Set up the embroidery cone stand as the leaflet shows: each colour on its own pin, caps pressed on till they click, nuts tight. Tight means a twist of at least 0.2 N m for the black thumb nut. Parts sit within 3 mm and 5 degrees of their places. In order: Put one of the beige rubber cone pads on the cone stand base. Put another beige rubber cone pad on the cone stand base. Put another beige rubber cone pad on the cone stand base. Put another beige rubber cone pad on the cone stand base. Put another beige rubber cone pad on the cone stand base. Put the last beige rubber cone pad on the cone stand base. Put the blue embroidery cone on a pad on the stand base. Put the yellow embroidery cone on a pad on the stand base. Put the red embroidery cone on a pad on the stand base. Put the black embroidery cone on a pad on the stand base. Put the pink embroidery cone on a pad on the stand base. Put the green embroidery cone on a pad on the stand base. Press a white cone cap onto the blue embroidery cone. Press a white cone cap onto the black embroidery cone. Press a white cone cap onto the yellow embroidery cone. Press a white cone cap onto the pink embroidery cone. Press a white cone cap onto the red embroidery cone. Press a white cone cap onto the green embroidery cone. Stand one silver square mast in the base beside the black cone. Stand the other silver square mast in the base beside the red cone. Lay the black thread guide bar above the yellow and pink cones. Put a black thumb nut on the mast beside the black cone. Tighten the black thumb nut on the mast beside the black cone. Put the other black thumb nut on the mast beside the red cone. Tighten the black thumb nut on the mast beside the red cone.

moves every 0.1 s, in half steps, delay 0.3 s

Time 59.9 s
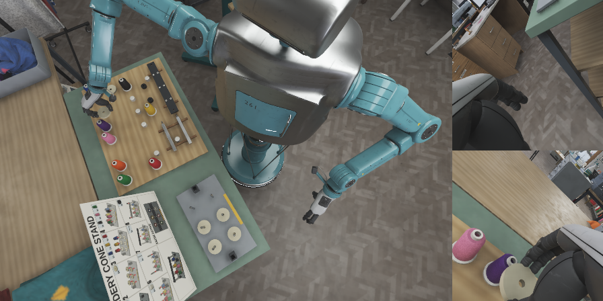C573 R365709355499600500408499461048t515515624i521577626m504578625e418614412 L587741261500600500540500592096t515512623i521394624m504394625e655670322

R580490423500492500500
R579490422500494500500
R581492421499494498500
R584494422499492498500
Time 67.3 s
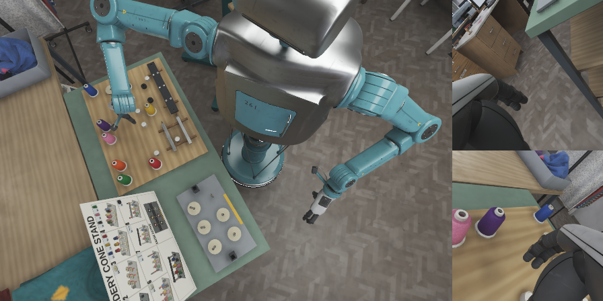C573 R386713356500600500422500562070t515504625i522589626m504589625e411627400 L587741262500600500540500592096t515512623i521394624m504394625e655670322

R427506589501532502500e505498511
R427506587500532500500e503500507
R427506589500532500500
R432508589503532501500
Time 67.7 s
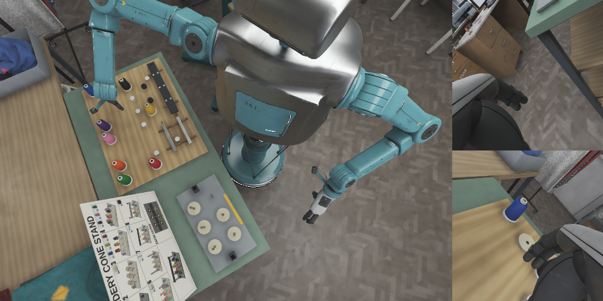C573 R371714375500600500439500579070t515504625i522589626m504589625e413620404 L587741261500600500540500592096t515512623i521394624m504394625e655670322

R435506581501532502500
R449504564501524502500
R467502545501516502500
R484500522
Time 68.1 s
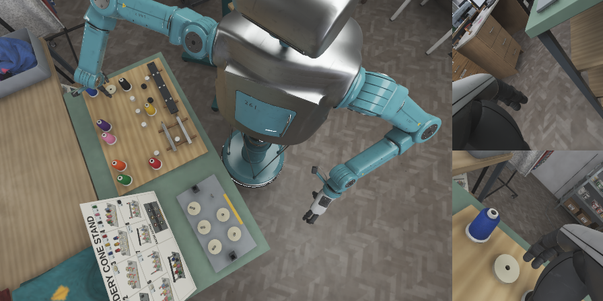C573 R356715394500600500460501592070t515504625i522589626m504589625e413622405 L587741261500600500540500592096t515512623i521394624m504394625e655670322

R494500507500504500500
hold
hold
R502516499503498501500
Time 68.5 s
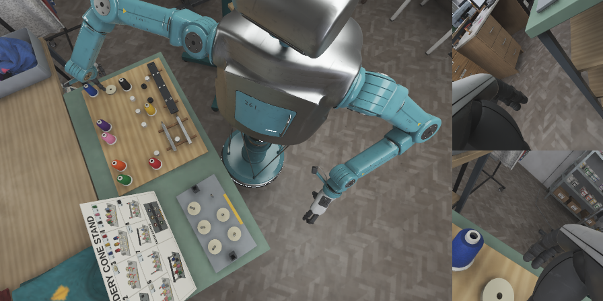C573 R350716402500600499470501595070t515504625i522589626m504589625e412625403 L587741261500600500540500592096t515512623i521394624m504394625e655670322

R502534499
R501556497
R501564497
R504556498
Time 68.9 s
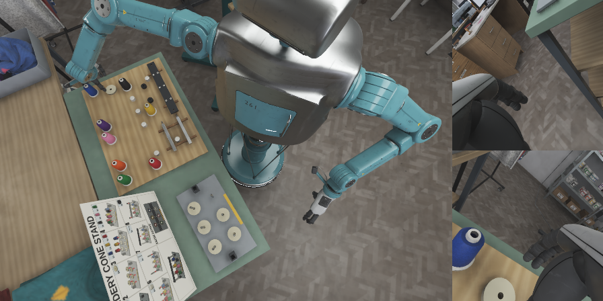C573 R350717402500600500470500595070t515504625i522589626m504589625e412626402 L587741261500600500540500592096t515512623i521394624m504394625e655670322

R503538501
R501520502
hold
hold
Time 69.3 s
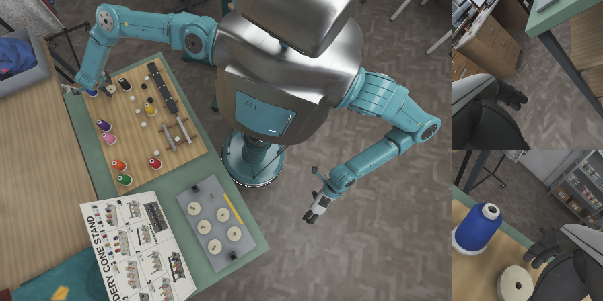C573 R351730401500600500470500595070t515504625i522589626m504589625e411635399 L587741261500600500540500592096t515512623i521394624m504394625e655670322

R499504498t500502500i499498500m500497500
R499506498t500508500i499492500m500492500
R499506498500500500500t500511500i500489500m500488500
Rt501511500i500489500m500488500
Rt501511500i500489500m500490500
R500504500t501511500i500495500m500495500
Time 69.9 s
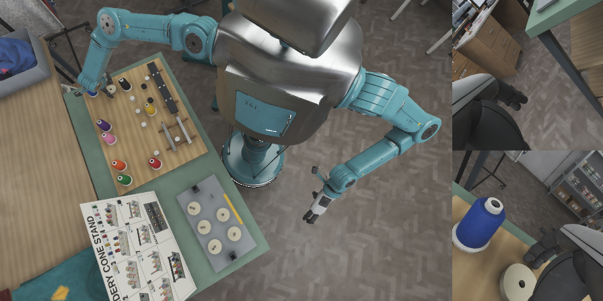C573 R351731401500600501470499595068t515504625i521587626m504587625e411637398 L587741261500600500540500592096t515512623i521394624m504394625e655670322

R501486497502498499500t501511500i500494500m500497500
R506468493502494499500t500501500i500498500m500499500
R529460472500484500500t500504499i500495499m500496499
R557468447500472500500t500509499i500492499m500495499
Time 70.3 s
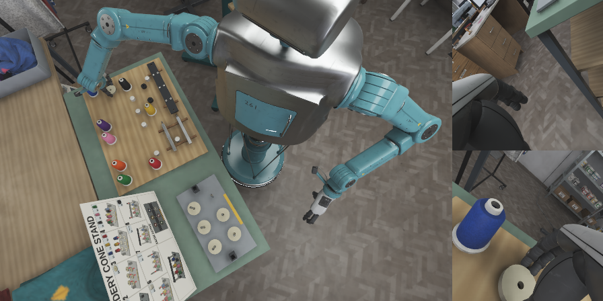C573 R350731401499600500470499595050t515511625i521577626m504575625e411637398 L587741261500600500540500592096t515512623i521394624m504394625e655670322

R575476432500466500500t500511499
R580480428499466498500t500513499i500492499m500494499
R580484423499466498500t501514499m500493499
R579486422499466498500
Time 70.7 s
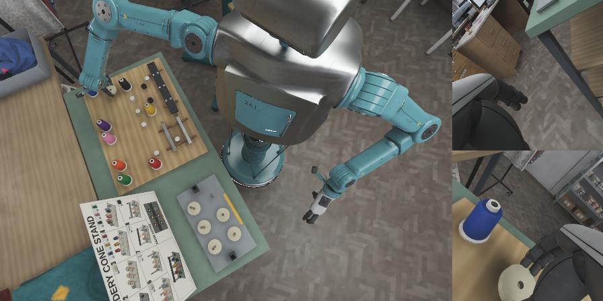C573 R356725395499600501459499591048t515512624i521576626m504575625e412628402 L587741262500600500540500592096t515512623i521394624m504394625e655670322

R578488420499466498500i499492498
R578486420499466498500
R580488419499466498500
R580488419499466498500
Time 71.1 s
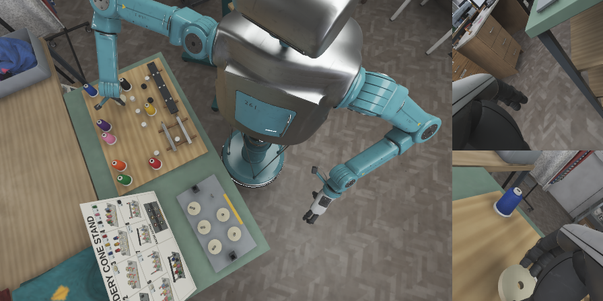C573 R373721379499600501437499578047t515512625i522575626m504574626e413621404 L587741261500600500540500592096t515512623i521394624m504394625e655670322

R580486419500466500500
R578486420500466500500
R578488420499466498500
R579488422499466498500t500514498
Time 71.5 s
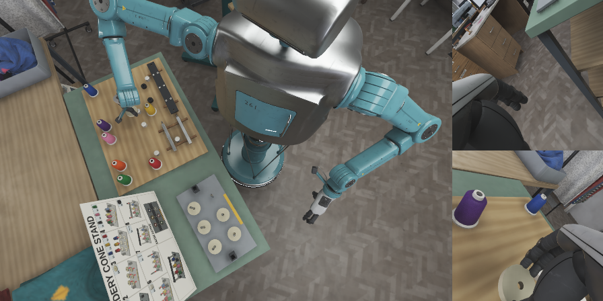C573 R390718362499600501420499560047t515512625i521574625m503573626e412624403 L587741261500600500540500592096t515512623i521394624m504394625e655670322

R579486422500466500500
R581486421500468500500e496570445
R579486422500468500500
R576486425500466500500
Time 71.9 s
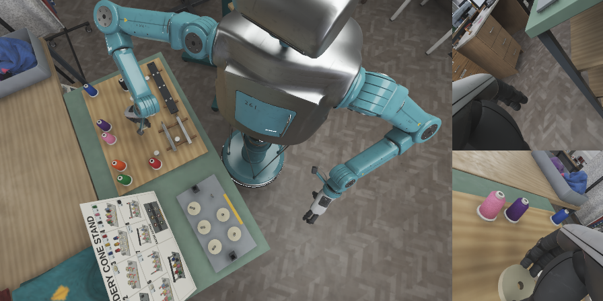C573 R407715345499600500407499538047t515512625i521574625m503573626e410635397 L587741261500600500540500592096t515512623i521394624m504394625e655670322

R572486429501468497500
R568486431499470498500e508540424
R572486429499470498500e501506403
R578488429500468500500e501482384
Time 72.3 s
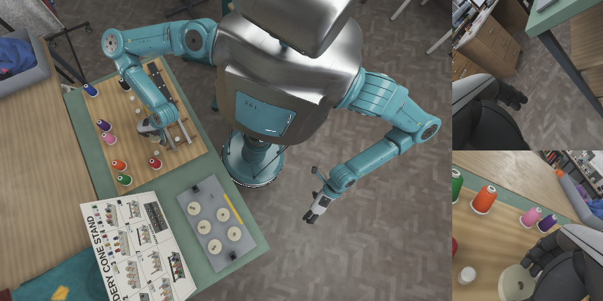C573 R423712329499600500401499514047t515512624i521574625m503573626e410650384 L587741261500600500540500592096t515512623i521394624m504394625e655670322

R581486425500466500500t499513499i500493499m501494498e510478378
R581484425500466500500e522484386
R580484423501466497500e530480393
R580486423499466498500e537466394
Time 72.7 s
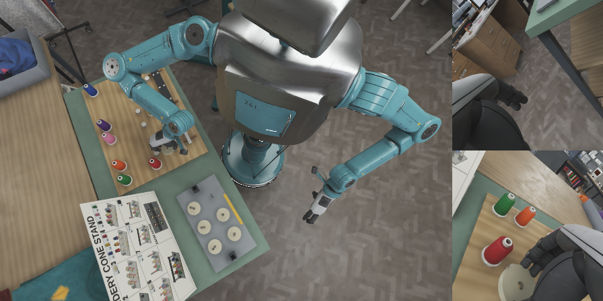C573 R439709314499600500400499491047t515512624i521574625m503573626e411653364 L587741262500600500540500592096t515512623i521394624m504394625e655670322

R580486423499466498500e543448394
R579484422499466498500e548438400
R578482420499466498500e553450416
R579482422500466500500e555470430
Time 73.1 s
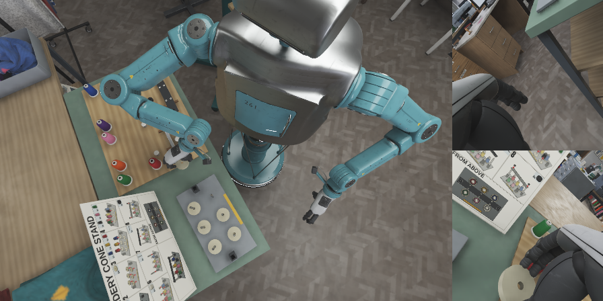C573 R456706298499600500406499467047t514512624i522574625m504573625e417648340 L587741262500600500540500592096t515512623i521394624m504394625e655670322

R576486425500466500500e553482442
R573494427499466498500e549488452
R556508443499470498500e535498470
R530524469499476498500
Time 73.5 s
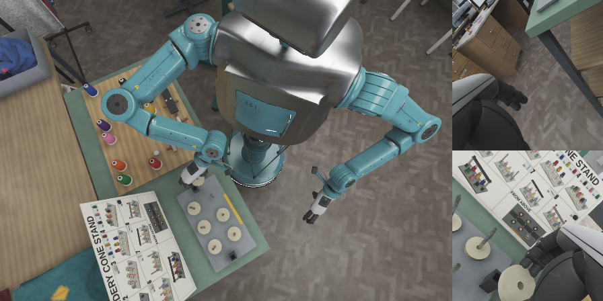C573 R473702281499600500417499444047t514512624i522574625m504573625e428638321 L587741261500600500540500592096t515512623i521394624m504394625e655670322

R509526492499486498500t501514499i499493499
R500514500
hold
hold
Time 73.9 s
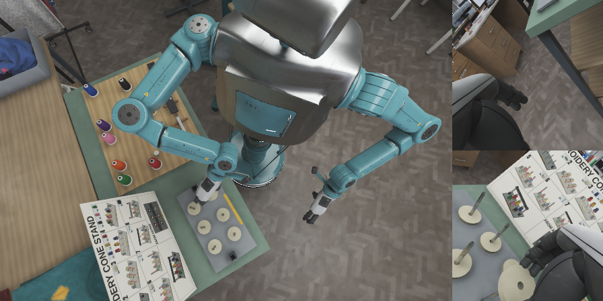C573 R484704269499600501431500428047t514512624i522574625m504573625e436638314 L587741261500600500540500592096t515512623i521394624m504394625e655670322

R498502501
R495510498
R492520497
R492528497
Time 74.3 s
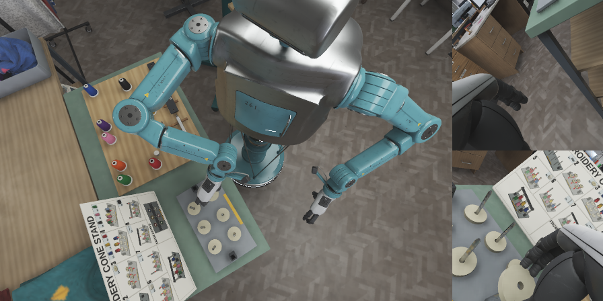C573 R484705269500600500432500426047t514512624i521574625m504573625e436639314 L587741261500600500540500592096t515512623i521394624m504394625e655670322

R497534497
R500548500
R500564500
R498572501e513536501
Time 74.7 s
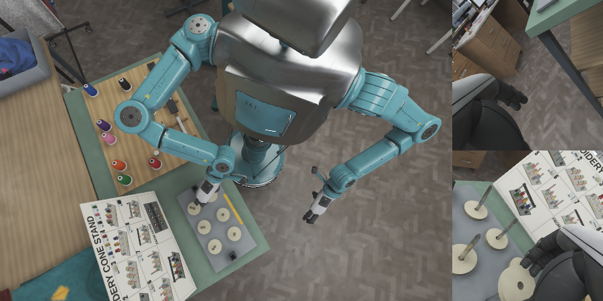C573 R483710268500600500432500426047t514512624i521574625m504573625e436641315 L587741261500600500540500592096t515512623i521394624m504394625e655670322

R498570501e513532501
R499556503
R501540502
R500520500
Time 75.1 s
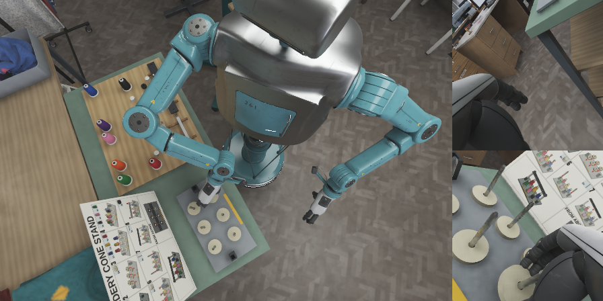C573 R483723268500600500432500426047t514511625i521574625m504573625e438648315 L587741261500600500540500592096t515512623i521394624m504394625e655670322

R500506500
hold
hold
R500500500500502500500t501507500i499497500m500497499
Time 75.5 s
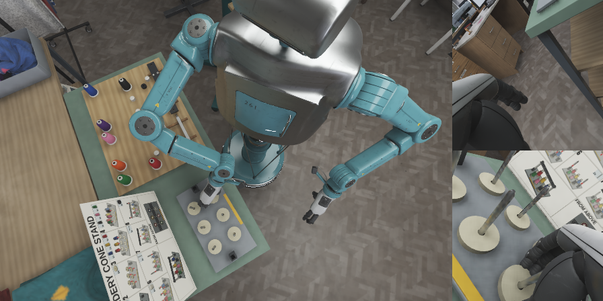C573 R483730269500600500432500426047t514511625i521574625m504573625e440652316 L587741261500600500540500592096t515512623i521394624m504394625e655670322

R500500500500504500500t500499500i500499500m500499500
R500500500500506500500i500501500m500501500
R500496500t500499500i500502500m500502500
R501480502500502500500t500499500i500503500m500503500
R500462500500502500500t500498500i500503500m500503500
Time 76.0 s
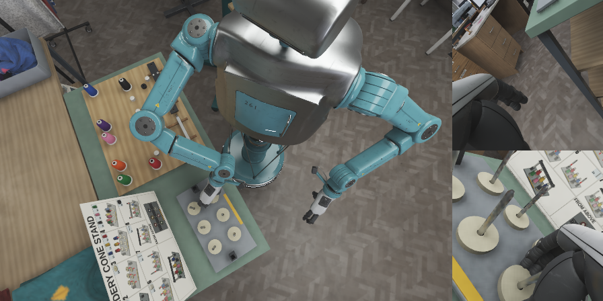C573 R483730269500600500431500428049t515510625i521575625m504573625e440653316 L587741261500600500540500592096t515512623i521394624m504394625e655670322

R500448500t500493500i500510500m500512500e491468495
R497440499t500495500i500510500
R492440508t500498500
R480446520t500501500
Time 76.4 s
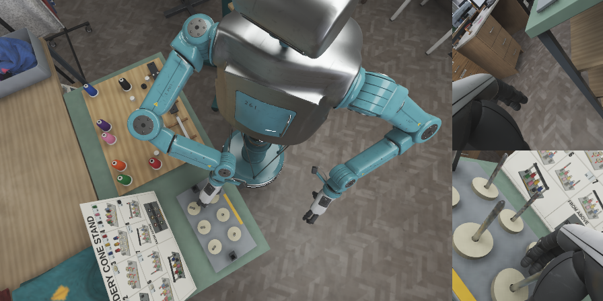C573 R483725269500600500429500429054t515508625i521578625m504577625e439651316 L587741261500600500540500592096t515512623i521394624m504394625e655670322

R453464542500506500500
R430484564500512500500e438482553
R417496575500514500500t501501500e435484566
R417498575500516500500e436486574
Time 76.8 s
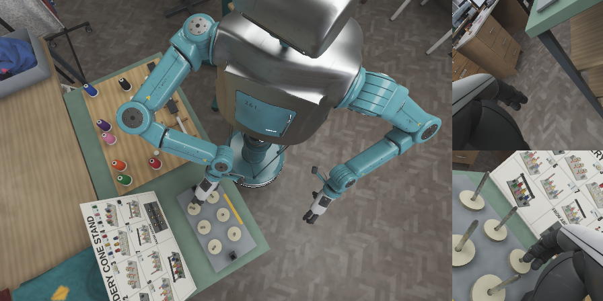C573 R480713272500600500429500429067t515505625i521587625m504587625e435644317 L587741261500600500540500592096t515512623i521394624m504394625e655670322

R417498574503518501500e441492580
R416498572503518501500e444488588
R415500574500516500500e447486599
R415500574500516500500e454482605
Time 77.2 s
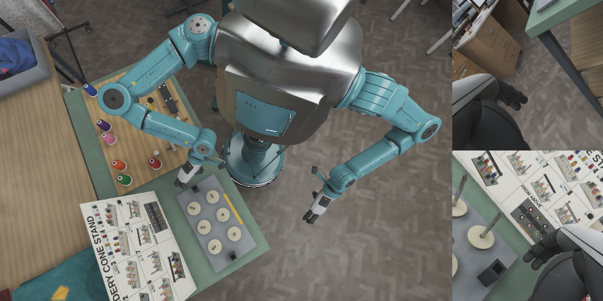C573 R463712287500600499422500438066t515506625i521587625m504587625e421641330 L587741261500600500540500592096t515512623i521394624m504394625e655670322

R413498575501518502500e462482613
R412496573501518502500e471480619
R412496573500516500500
R412496573502516499500
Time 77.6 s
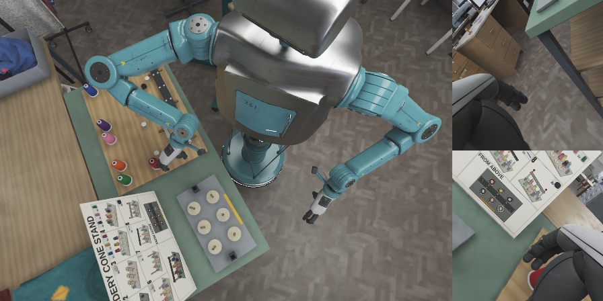C573 R445711303500600500415500448066t515506625i521587625m504587625e410638351 L587741262500600500540500592096t515512623i521394624m504394625e655670322

R412498573502518499500
R411498572501518502500
R411496572501516502500
R411496572500516500500
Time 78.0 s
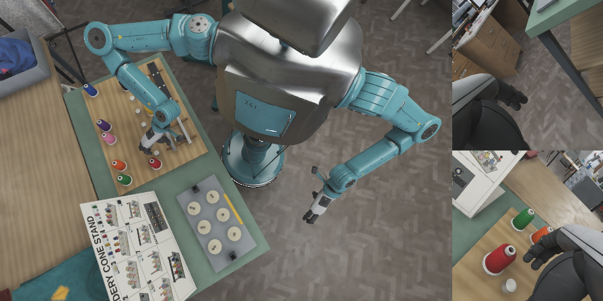C573 R426711319501600500409501459066t515506625i521587625m504587625e407634378 L587741262500600500540500592096t515512623i521394624m504394625e655670322

R410498570500518500500
R408500569500518500500e540494581
R409500571500516500500e540500572
R411498572499516503500
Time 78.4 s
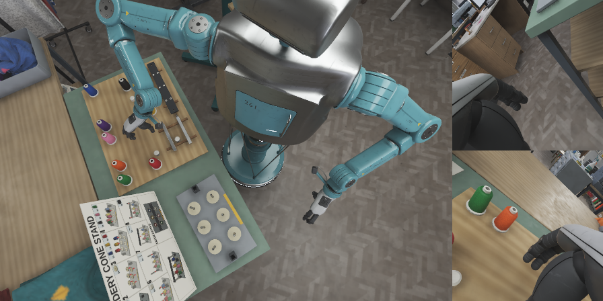C573 R408710334501600500405501470066t515506625i521587625m504587625e412631403 L587741262500600500540500592096t515512623i521394624m504394625e655670322

R412500573499518503500
R409502572500518500500
R408498569500518500500
R410496568501516502500e514500518
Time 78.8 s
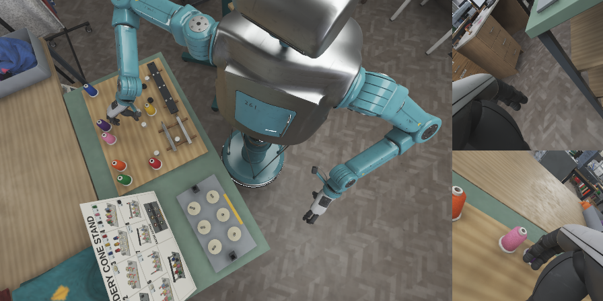C573 R391710347500600500402500481066t515506625i521587625m504587625e421630418 L587741261500600500540500592096t515512623i521394624m504394625e655670322

R412496569501516502500e508504509
R410498570500518500500e500502500
R409498571500518500500e496502495
R410498570501516502500e491500489
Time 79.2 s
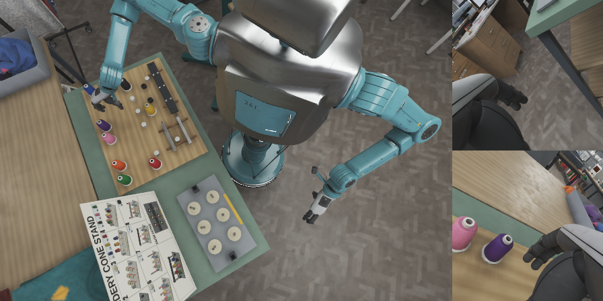C573 R369710364500600500400500494066t515506625i521587625m504587625e425629423 L587741261500600500540500592096t515512623i521394624m504394625e655670322

R413498571501516502500
R415498570501516502500
R417498569501518502500
R420500568501516502500
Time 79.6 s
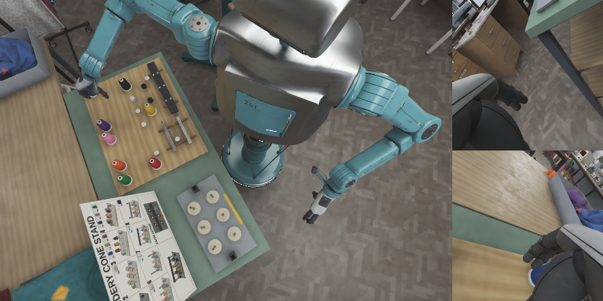C573 R351709379501600500400501507066t515506625i521587625m504587625e424629423 L587741262500600500540500592096t515512623i521394624m504394625e655670322

R434500555501512502500
R453500538501508502500
R478500519
R492500506501502502500
